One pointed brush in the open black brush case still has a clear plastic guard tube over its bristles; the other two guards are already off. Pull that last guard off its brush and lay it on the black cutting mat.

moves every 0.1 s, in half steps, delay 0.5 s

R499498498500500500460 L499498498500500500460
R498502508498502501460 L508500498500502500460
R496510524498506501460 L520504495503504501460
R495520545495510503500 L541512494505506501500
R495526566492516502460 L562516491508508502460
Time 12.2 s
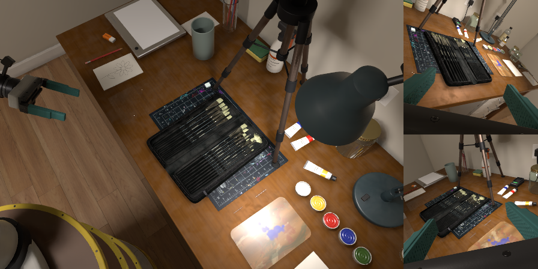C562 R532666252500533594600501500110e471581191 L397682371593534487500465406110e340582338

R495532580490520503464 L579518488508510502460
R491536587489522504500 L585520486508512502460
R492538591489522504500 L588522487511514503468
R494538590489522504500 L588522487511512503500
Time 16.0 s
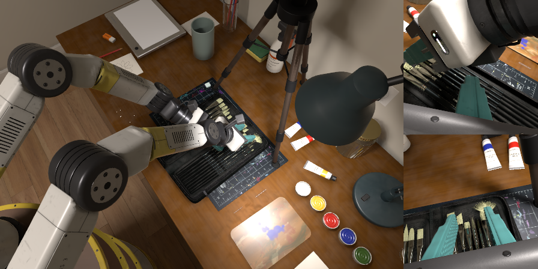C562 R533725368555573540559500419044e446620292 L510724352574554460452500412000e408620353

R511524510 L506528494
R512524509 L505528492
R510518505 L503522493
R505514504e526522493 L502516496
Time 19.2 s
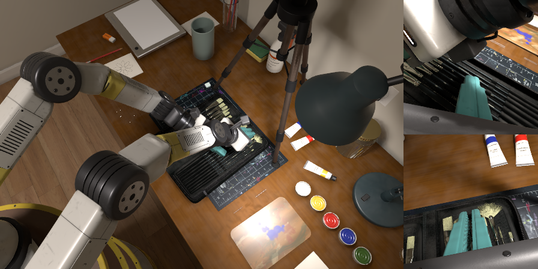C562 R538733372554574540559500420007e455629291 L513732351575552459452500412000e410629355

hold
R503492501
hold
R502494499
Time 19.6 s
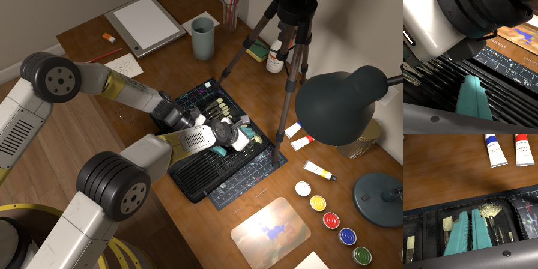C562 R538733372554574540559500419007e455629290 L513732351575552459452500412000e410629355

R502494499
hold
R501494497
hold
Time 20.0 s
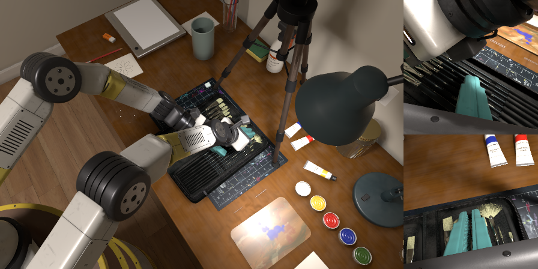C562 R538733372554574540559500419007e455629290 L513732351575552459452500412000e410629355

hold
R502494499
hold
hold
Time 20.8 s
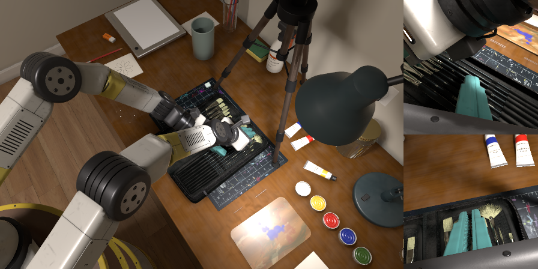C562 R538733372554574540559500420007e455629290 L513732351575552459452500412000e410629355

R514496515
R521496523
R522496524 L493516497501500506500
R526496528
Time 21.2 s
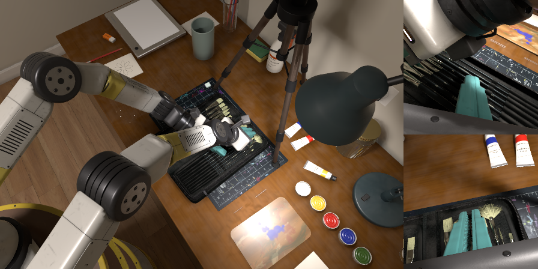C562 R538733372554574540559500420007e455629290 L513732351575552459452500412000e410629355

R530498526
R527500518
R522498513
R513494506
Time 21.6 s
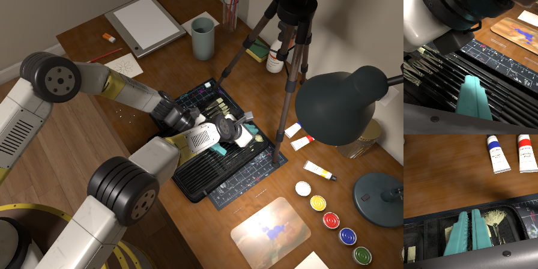C562 R542732376555574540559500420007e460635288 L513732351575552459452500412000e410629355

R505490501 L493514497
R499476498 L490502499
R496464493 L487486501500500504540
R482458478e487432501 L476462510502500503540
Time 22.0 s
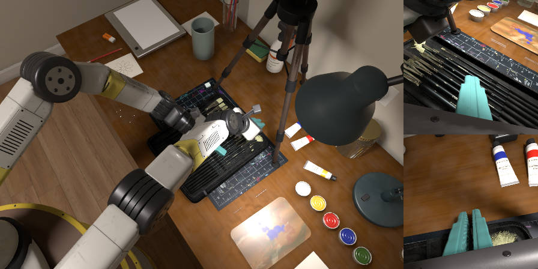C562 R547732381554574540559500419008e465644287 L513732351575553459452500412000e410628354

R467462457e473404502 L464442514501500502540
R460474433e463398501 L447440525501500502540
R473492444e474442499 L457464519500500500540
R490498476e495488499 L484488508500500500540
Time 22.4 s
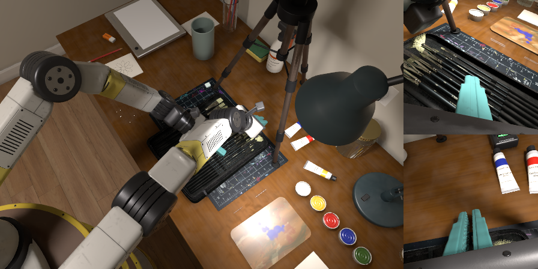C562 R549728382555573541559500419008e466644286 L511731351574554459452500412000e409627354

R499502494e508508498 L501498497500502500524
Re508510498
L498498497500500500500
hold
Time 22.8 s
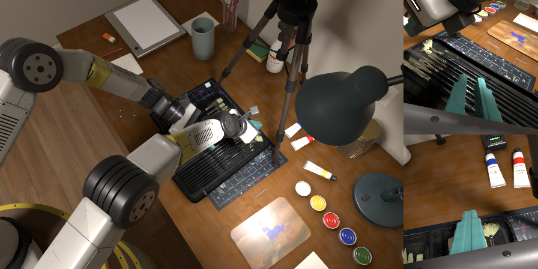C562 R542722372555573541560500420000e458623287 L502720356574554460453500412036e402616354

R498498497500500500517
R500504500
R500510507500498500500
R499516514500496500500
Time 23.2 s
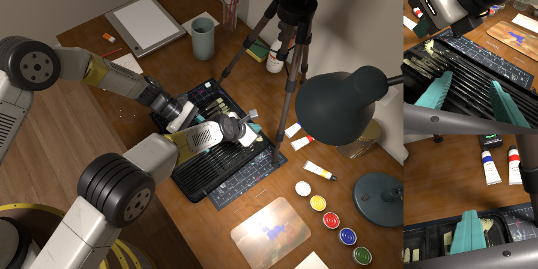C562 R542723371555573541559500420000e458623287 L502721356574554460452500412060e403616354

R499518517502494499500
R499520517502494499500
R498518515500494500500
R500514512
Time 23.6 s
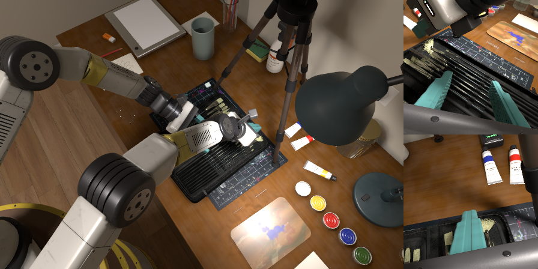C562 R542724372554573541560500420015e459625287 L502721356574554460452500412060e403616354

R501512506
R499510503
R500510500
R503510501
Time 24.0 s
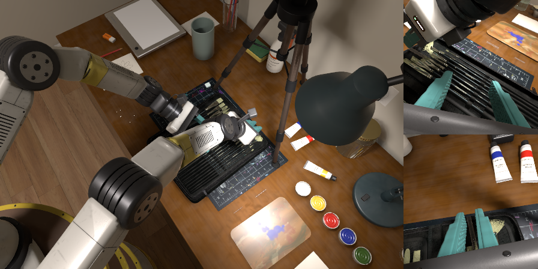C562 R542729377553573543563500423017e461631287 L502721356574554460452500412060e403616354

R503510501 L499498498
R499508498
hold
hold
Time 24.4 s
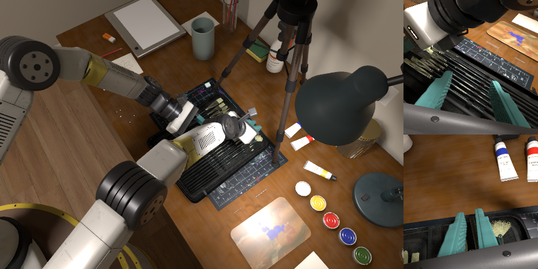C562 R543732378552573543564500423017e462635287 L502721356574554460452500412060e403616354

R499500498500500500483
hold
hold
hold
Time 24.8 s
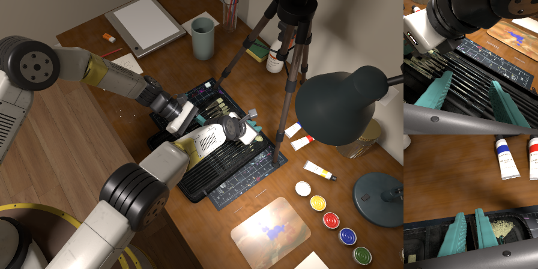C562 R543733378553573543564500423017e463638287 L502721356574554460452500412060e403616354

hold
R500500496
hold
R500496496
R502494499
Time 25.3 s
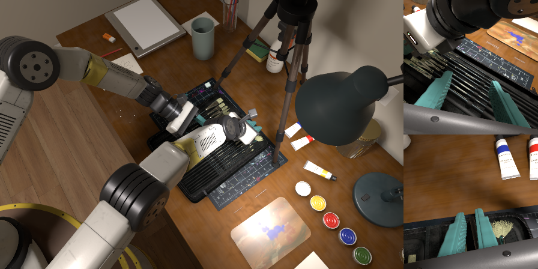C562 R543733378552573543564500423015e463638287 L502721356574554460452500412060e403616354

R504492502
R508494505
R511496510
R511496510
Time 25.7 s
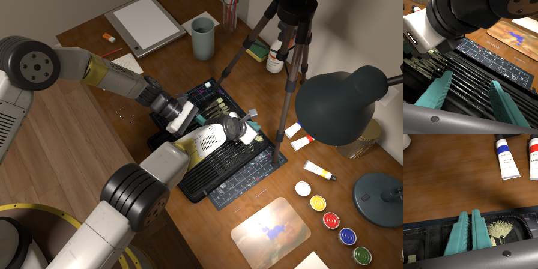C562 R543733378552573543564500423007e463638287 L502721356574554460452500412060e403616354

R511494507
R510488505 L497496499
R503478501 L489490502
R497466495 L479482508
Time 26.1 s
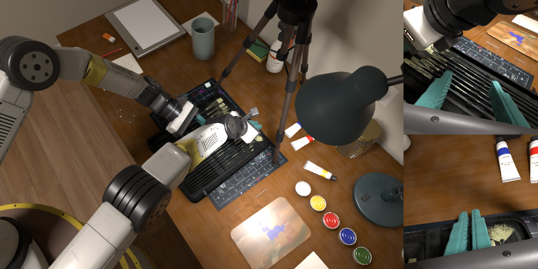C562 R545733379552573543564500423007e464639287 L502721356574554460452500412060e403616354

R489460481 L469472514
R480466463 L460466519
R470476443 L457464519
R469490425 L460466519
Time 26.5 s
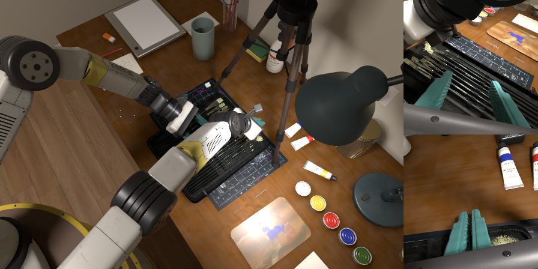C562 R548731382552574543563500423007e466644286 L502720357574554460452500412060e402615354

R475498415500504500500 L468472517
R486502410498508501500 L477480509
R499506409498512501500 L488488503
R507510407498512501500
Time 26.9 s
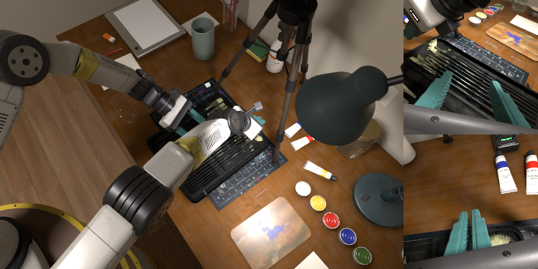C562 R545724377553573544564500423007e463628285 L495714360574554460452500412060e396609354

R509514413498512501500
R507516423500510500500e488502507
R506522448500508500500e495514510
R503528470e500526512
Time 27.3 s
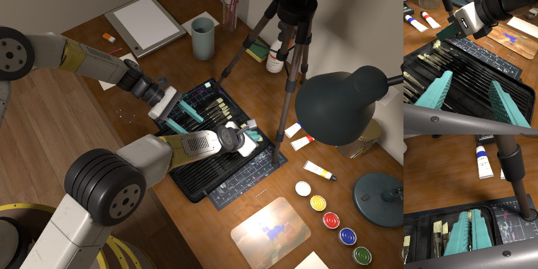C562 R541724359554573542561500421007e452615287 L489709364574554460452500412060e393606353

R499532487
R499530494
R498522497
R499512498
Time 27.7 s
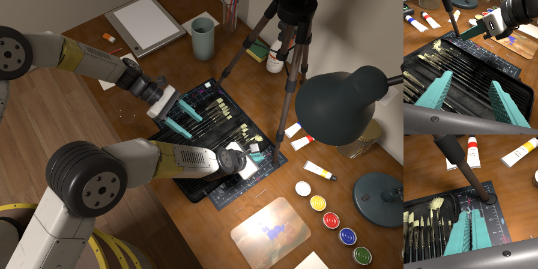C562 R542727342557574537554500416007e447615290 L488709364574554460452500412060e393606353

R499506498
hold
hold
hold
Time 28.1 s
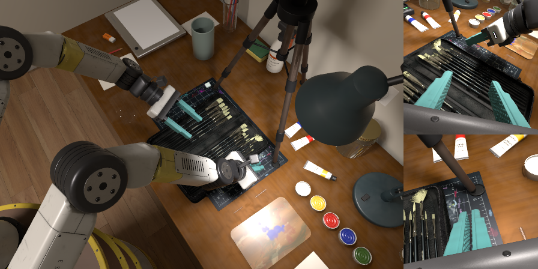C562 R542734340557574536554500416007e446620292 L489709364574554460452500412060e393606353

hold
R501498497500500500517
hold
hold
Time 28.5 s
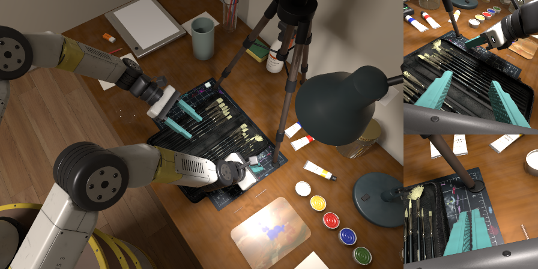C562 R542736340557574536554500416007e446621293 L489709364574554460452500412060e393606353

hold
hold
hold
R498490497
R494474494
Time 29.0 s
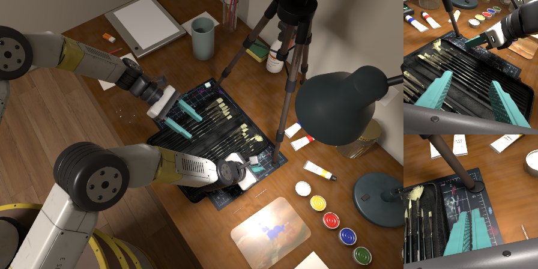C562 R542736340557574536554500416015e447621293 L489709364574554460452500412060e393606353

R488458491500500500536
R479444485
R468434477
R456428470
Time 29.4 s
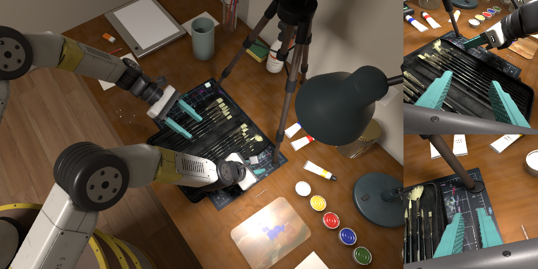C562 R542735340557574536553500416024e446621292 L489709364574554460452500412060e393606353

R455434471
R465450477
R478472483
R492488491
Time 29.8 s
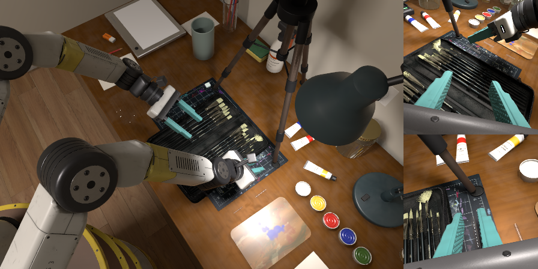C562 R538724337557574536554500416032e442610290 L489709364574554460452500412060e393606353

hold
R499498498
hold
hold
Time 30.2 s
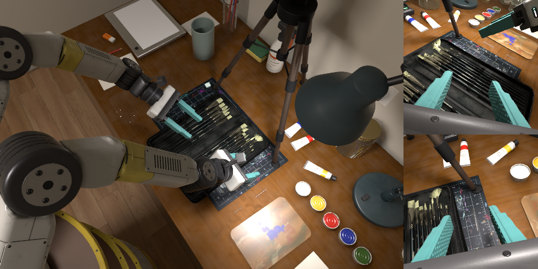C562 R530713332557574536554500416060e434598286 L489709364574554460452500412060e393606353

hold
hold
hold
hold
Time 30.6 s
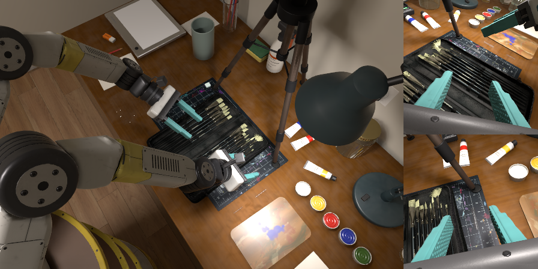C562 R530712332557574536554500416060e434598286 L489709364574554460452500412060e393606353

hold
hold
hold
hold
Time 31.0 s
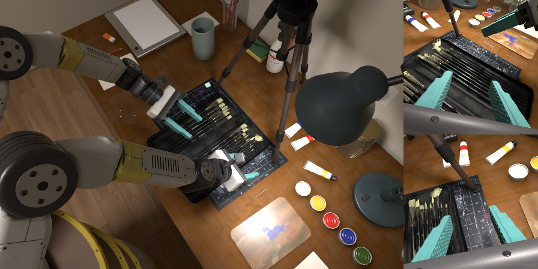C562 R530712332557574536554500416060e434598286 L489709364574554460452500412060e393606353

hold
hold
hold
hold
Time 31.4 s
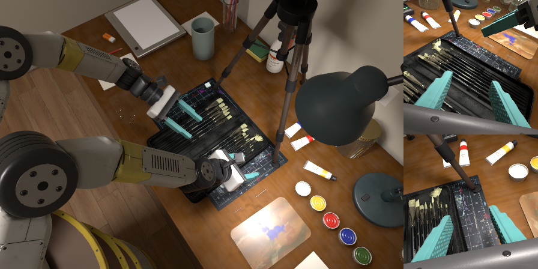C562 R530712332557574536554500416060e434598286 L489709364574554460452500412060e393606353

done
